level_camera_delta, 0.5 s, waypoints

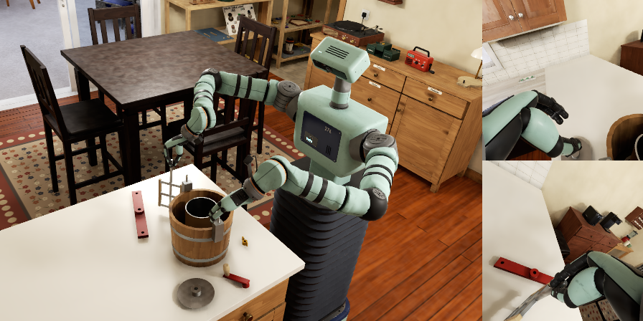R -175 878 1282, -1 99 -16, -100 0 9, 0, tips 13 34 103, 21 42 105, 4 38 103. L -2 800 942, -37 86 34, 68 0 73, 34, tips 13 -16 105, 18 -63 105, 4 -63 105. Base. Camera 1087, 4 55 83, 100 -7 0

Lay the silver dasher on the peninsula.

R504522566467500502500t501509497i497493497m500498499 L462517549500500500499t500499500i501500500m500500500 B500500500
